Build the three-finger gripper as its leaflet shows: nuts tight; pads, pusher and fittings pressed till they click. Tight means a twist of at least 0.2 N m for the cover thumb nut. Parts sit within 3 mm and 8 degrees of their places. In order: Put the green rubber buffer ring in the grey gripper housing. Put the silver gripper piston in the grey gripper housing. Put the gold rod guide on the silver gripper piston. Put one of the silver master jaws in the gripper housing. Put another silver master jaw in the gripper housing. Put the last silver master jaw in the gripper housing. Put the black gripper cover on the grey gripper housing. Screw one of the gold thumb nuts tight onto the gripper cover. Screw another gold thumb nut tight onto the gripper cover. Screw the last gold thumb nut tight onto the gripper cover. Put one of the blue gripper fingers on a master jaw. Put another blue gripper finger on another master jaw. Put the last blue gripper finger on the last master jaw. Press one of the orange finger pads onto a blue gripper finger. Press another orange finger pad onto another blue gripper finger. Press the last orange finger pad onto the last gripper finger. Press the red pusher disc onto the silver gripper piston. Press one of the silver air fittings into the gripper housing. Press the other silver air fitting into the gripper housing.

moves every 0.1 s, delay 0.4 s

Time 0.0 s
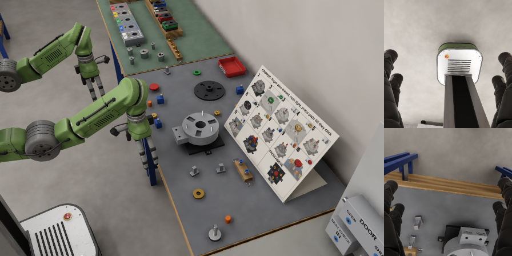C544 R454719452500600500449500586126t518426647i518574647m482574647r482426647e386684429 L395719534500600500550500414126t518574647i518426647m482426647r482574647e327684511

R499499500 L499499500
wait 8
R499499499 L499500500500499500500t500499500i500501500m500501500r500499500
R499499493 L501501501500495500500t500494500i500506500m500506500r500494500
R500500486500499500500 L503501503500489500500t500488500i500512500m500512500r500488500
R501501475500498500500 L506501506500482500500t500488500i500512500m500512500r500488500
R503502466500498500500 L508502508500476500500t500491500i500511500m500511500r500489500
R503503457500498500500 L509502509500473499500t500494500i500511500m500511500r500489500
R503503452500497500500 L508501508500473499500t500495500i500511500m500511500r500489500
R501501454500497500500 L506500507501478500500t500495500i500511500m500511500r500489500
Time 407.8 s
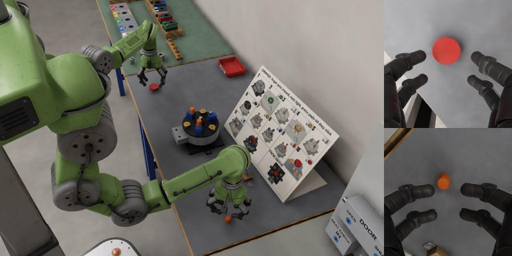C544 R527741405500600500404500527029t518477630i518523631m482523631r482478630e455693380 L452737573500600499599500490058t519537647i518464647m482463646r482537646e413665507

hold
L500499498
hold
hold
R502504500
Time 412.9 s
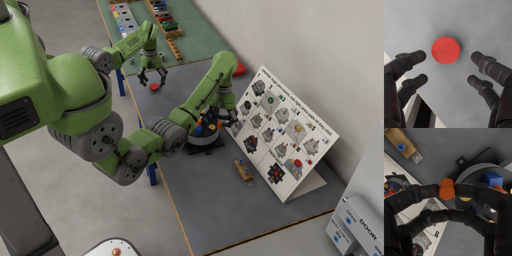C544 R523713482499600499403499526013t518485631i518513630m482505630r482494629e478671422 L452737573500600500599500490058t519537647i518464647m482463646r482537646e413666506

R496499513
R499499504501500500500
hold
hold
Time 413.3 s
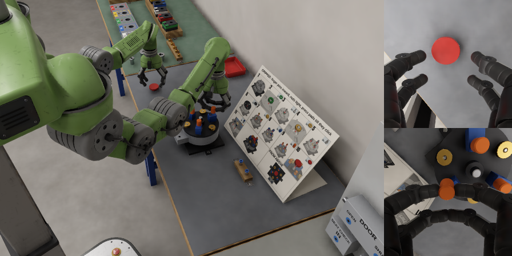C544 R518713501500600500403500525013t518485631i518513630m482505630r482494629e479664435 L452738573500600500599500490058t519537647i518464647m482463646r482537646e413666506

hold
hold
hold
R500498497
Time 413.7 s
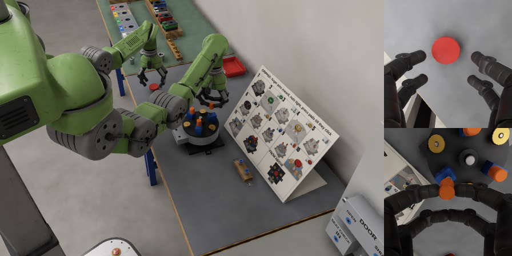C544 R517713504500600500403500525013t518485631i518513630m482505630r482494629e479662438 L452737572500600500599500490058t519537647i518464647m482463646r482537646e413666506

hold
hold
hold
R498504499
R497509500
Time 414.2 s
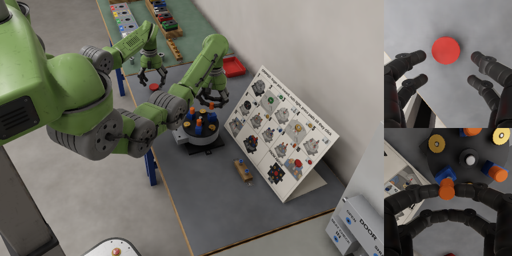C544 R517713504500600500403500525013t518485631i518513630m482505630r482494629e479662437 L452737573500600499599500490058t519537647i518464647m482463646r482537646e413666506

R497511499
R499510498
R499509498
R499507497
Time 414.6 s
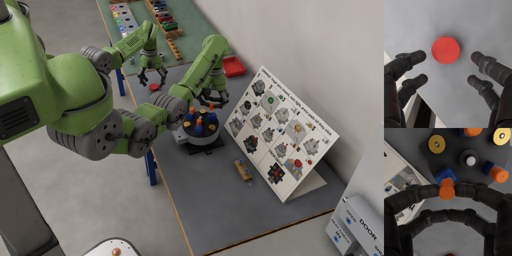C544 R517714504500600500403500525013t518485631i518513630m482505630r482494629e479662437 L452737572500600500599500490058t519537647i518464647m482463646r482537646e413666506

R499504497
Rt500507497r500507497
hold
Ri500491496
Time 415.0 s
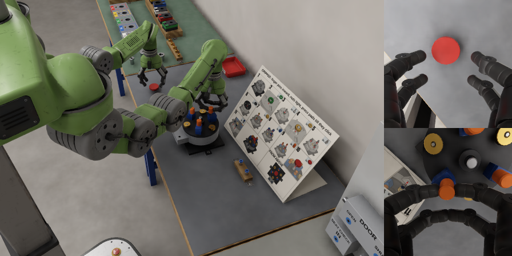C544 R516718505500600500403500525013t518485631i518513630m482505630r482494629e478664437 L452737573500600500599500490058t519537647i518464647m482463646r482537646e413666506

Rt500508496i500488495m500491495r500509495
R500502499t500511493i500484491m500487491r500514491
R500504500i500483490m500486490
R500505500t500512493i500482490m500485490r500515491
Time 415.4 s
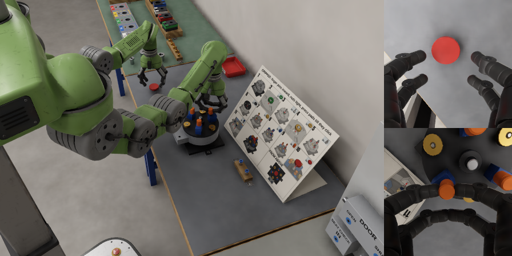C544 R516719504500600500403500525012t519485631i518513630m482505630r482494630e478664437 L452737573500600500599500490058t519537647i518464647m482463646r482537646e413666506

R499505499
R499505498
R499505498
hold
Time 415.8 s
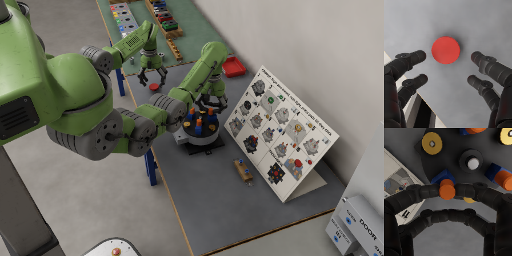C544 R516720505500600500403500525012t519485631i518513631m482505630r482495629e478664437 L452737572500600500599500490058t519537647i518464647m482463646r482537646e413666506

hold
R498500498
R498498498
R499495499
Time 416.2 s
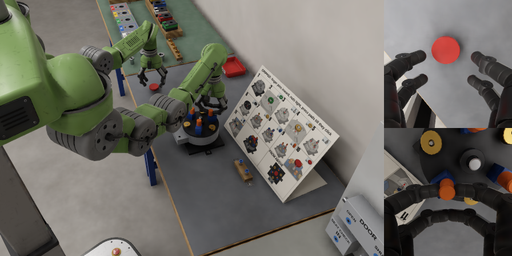C544 R516722505500600501403500525012t519485631i518513631m482505630r482495629e478664437 L452737572500600500599500490058t519537647i518464647m482463646r482537646e413666506

R500493499
R499493499
R499495498
R499497497
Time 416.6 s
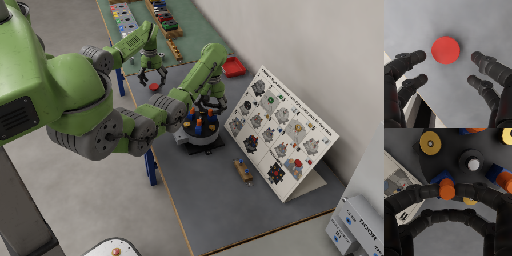C544 R516722505500600500403500525012t519485631i518513631m482505630r482495629e478664437 L452737572500600500599500490058t519537647i518464647m482463646r482537646e413666506

hold
hold
hold
R499500498
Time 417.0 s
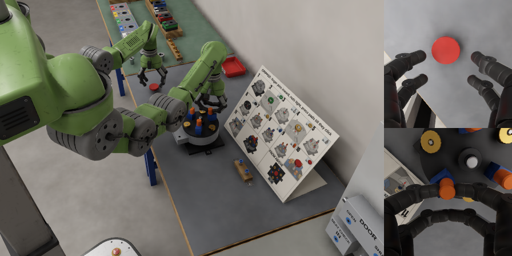C544 R516720505500600501403500525012t519485631i518513631m482505630r482495629e478664437 L452737572500600500599500490058t519537647i518464647m482463646r482537646e413666506

R499502498
R499504498
R500504497
R500503498
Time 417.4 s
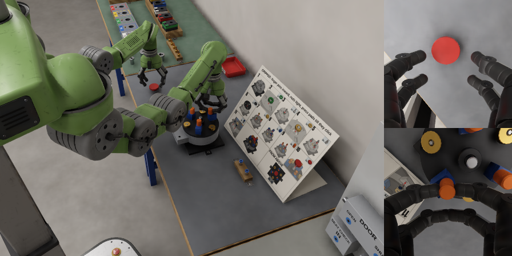C544 R516720505500600501403500525012t519485631i518513631m482505630r482495629e478664437 L452737573500600499599500490058t519537647i518464647m482463646r482537646e413666506

R499502498
R499501498
hold
hold
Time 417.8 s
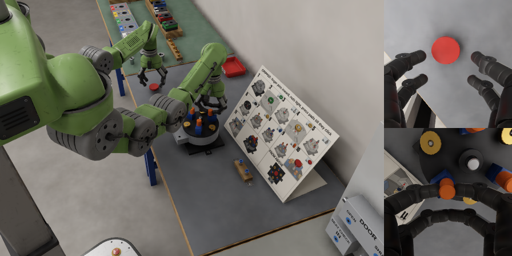C544 R516721505500600500403500525012t519485631i518513631m482505630r482495629e478664437 L452737573500600500599500490058t519537647i518464647m482463646r482537646e413666506

Rt500506497i500490496m500492496r500508496
Rt500501500i500499500m500499500r500501500
Rt500499500i500501500m500501500r500499500
Rt500498499i500502500m500501499r500499499
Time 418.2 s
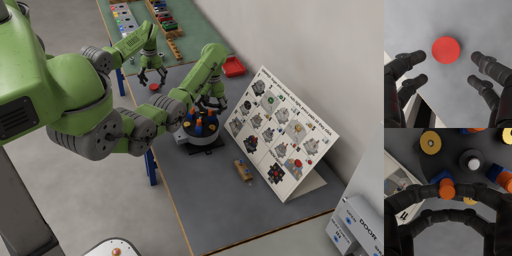C544 R516721505500600501403500525012t519485631i518513631m482505630r482495629e478664437 L452737572500600500599500490058t519537647i518464647m482463646r482537646e413666506

Rt500498499i500502500m500502499r500498499
Rt500498500i500503500m500502500r500498500
Rt500492501i500508499m500512500r500488500
Rt500491502i500506500m500513501r500487501
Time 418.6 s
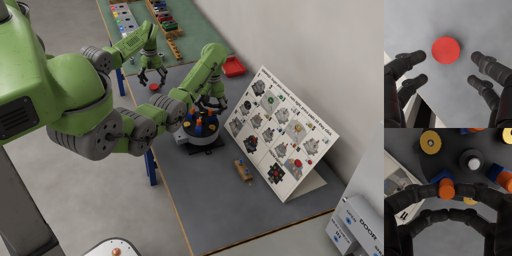C544 R516722505500600500403500525015t519484631i518514631m482507631r482493630e478664437 L452737572500600500599500490058t519537647i518464647m482463646r482537646e413666506

Rt500495500i500504500m500511500
Rt500502499
hold
hold
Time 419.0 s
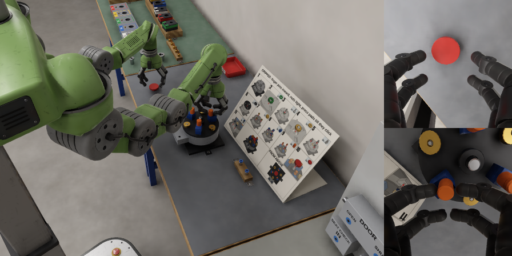C544 R516722505500600500403500525025t519478631i518519631m482513630r482488630e478664437 L452737573500600499599500490058t519537647i518464647m482463646r482537646e413666506

R499495498t500502500
R499487497
R502480491
R507478481
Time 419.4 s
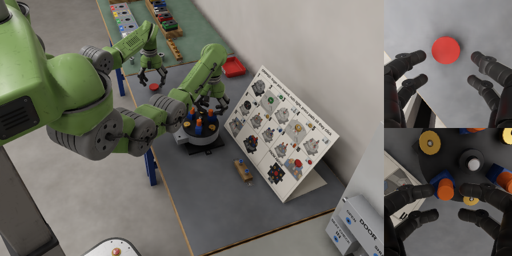C544 R516722505500600501403500525027t519478631i518521631m482521631r482479631e478664437 L452737572500600500599500490058t519537647i518464647m482463646r482537646e413666506

R514482469
R519491456
R523500449
R525504448
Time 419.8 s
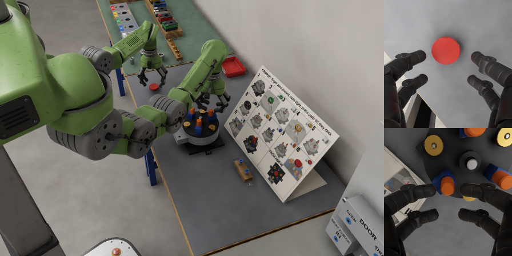C544 R517716503500600501403500525026t519479631i518521631m482521631r482479631e478664436 L452737573500600499599500490058t519537647i518464647m482463646r482537646e413666506

R525504449
R524503449
R523502448
R523503446
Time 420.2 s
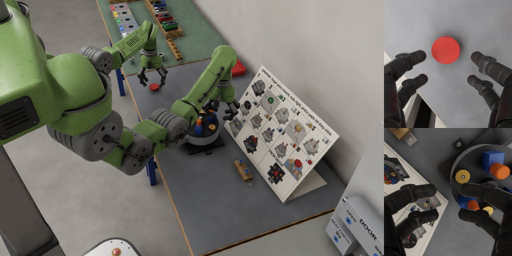C544 R525714486500600502403500525026t519479631i518521631m482521631r482479631e480670427 L452737572500600499599500490058t519537647i518464647m482463646r482537646e413666506

R523505446
R523507447
R521506452
R518504458
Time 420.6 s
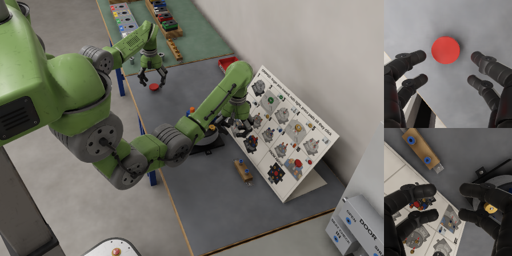C544 R535715466500600501403500525026t519479631i518521631m482521631r482479631e482674415 L452737572500600499599500490058t519537647i518464647m482463646r482537646e413666506

R513504467
R508505477
R504505486
hold
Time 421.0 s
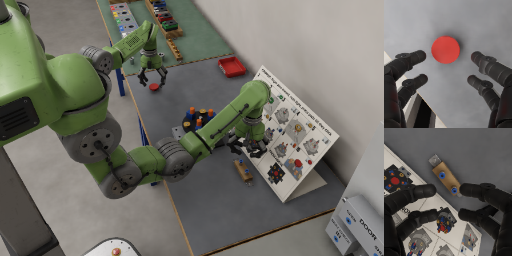C544 R545717446500600501403499525026t519479631i518521631m482521631r482479631e483677404 L452737572500600500599500490058t519537647i518464647m482463646r482537646e413666506

hold
hold
hold
hold
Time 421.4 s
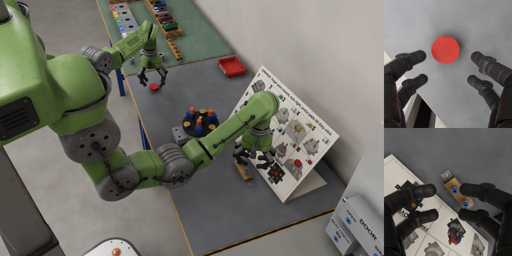C544 R548720437500600501403499525026t519479631i518521631m482521631r482479631e484678399 L452737572500600500599500490058t519537647i518464647m482463646r482537646e413666506

R499499500
hold
hold
hold
L498503497
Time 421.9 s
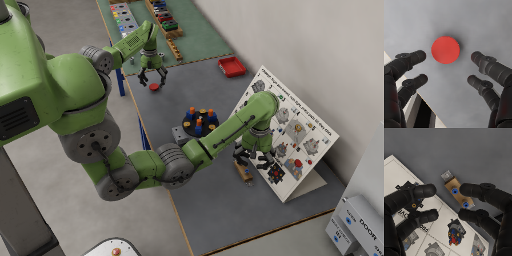C544 R548720437500600501403500525026t519479631i518521631m482521631r482479631e484678399 L452737572500600500599500490058t519537647i518464647m482463646r482537646e413666506

L497508496
L496514496
L496517497
L497515499
R499499499 L499510499
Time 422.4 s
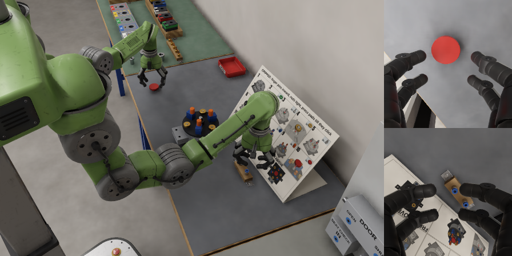C544 R548719438500600501403500525026t519479631i518521631m482521631r482479631e484678399 L452738572500600500599500490058t519537647i518464647m482463646r482537646e413666506

hold
hold
L499499499
hold
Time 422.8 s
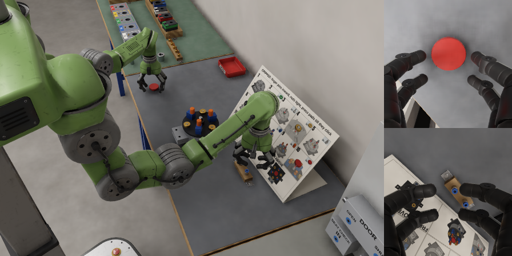C544 R548719437500600501403500525026t519479631i518521631m482521631r482479631e484678399 L451745572500600499599500490058t519537647i518464647m482463646r482537646e412668506

hold
Lt500497500i500503500m500503500r500497500
Lt500491500i500508500m500508500r500492500
Lt500498500i500502500m500502500r500498500
Lt500494499i500509499m500509499r500491499
Lt500496500i500503500m500503500r500497500
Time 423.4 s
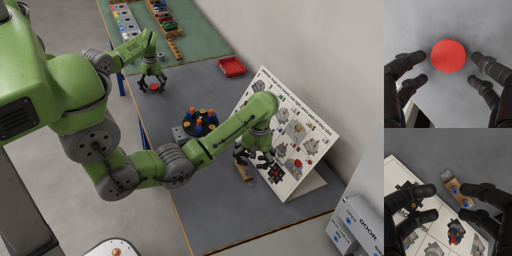C544 R548719437500600501403500525026t519479631i518521631m482521631r482479631e484678399 L451746572500600500599500490058t519537647i518464647m482463646r482537646e412668506

Lt500495500i500505500m500504500r500496500
Lt500499500i500502500
Lt500494498i500510497m500508498r500492498
Lt500489497i500518495m500516496r500484496
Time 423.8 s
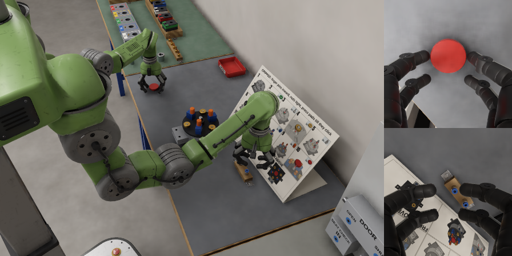C544 R548719437500600501403500525026t519479631i518521631m482521631r482479631e484678399 L451746572500600500599500490046t519531646i518470646m482469646r482531646e412668506

Lt500486496i500521494m500518495r500482495
hold
Lt500484496i500520495m500508498r500492498
Lt500487497i500516496m500500501r500500501
Lt500490498i500512498m500494503r500506503
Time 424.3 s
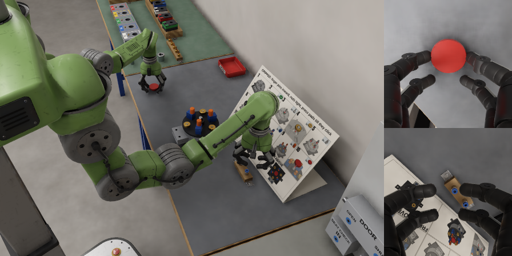C544 R548719437500600501403500525026t519479631i518521631m482521631r482479631e484678399 L451746572500600500599500490041t519529646i518472646m482477645r482523645e412668506

Lt500493498i500510498m500491503r500509503
L499498498t500495499i500507499m500490503r500510503
L499494499t500496499i500506499m500491502r500508502
L500489499t500497500r500507502
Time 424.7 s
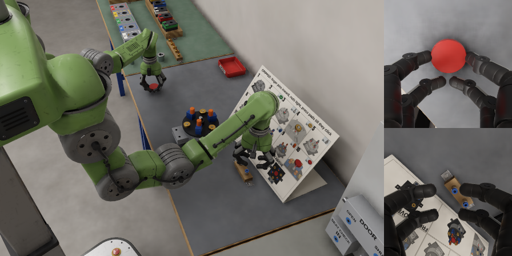C544 R548719437500600501403500525026t519479631i518521631m482521631r482479631e484678399 L451746572500600500599500490040t519528646i518472646m482490641r482510641e412668506

L505483495i500505499m500496501
L512480489t500495499i500509498m500501500r500499500
L521476481500501500500t500493498i500510498m500503499r500496499
L529475475t500492498i500511498m500504499
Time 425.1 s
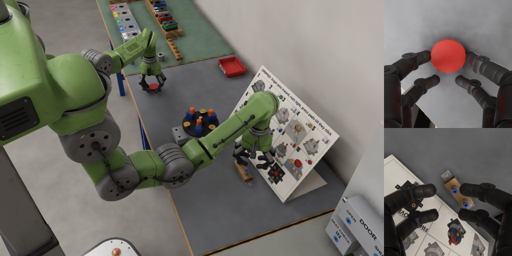C544 R548719437500600501403500525026t519479631i518521631m482521631r482479631e484678399 L451746571500600499599500490041t519528647i518471647m482481645r482519645e412668506

L535477469500501500500t500493498i500510498r500498499
L538479467500501500500t500494499i500509498m500500501
L538480466t500495499i500507498m500498500r500502500
L537479467500501500500t500496499i500507499m500497501r500503501
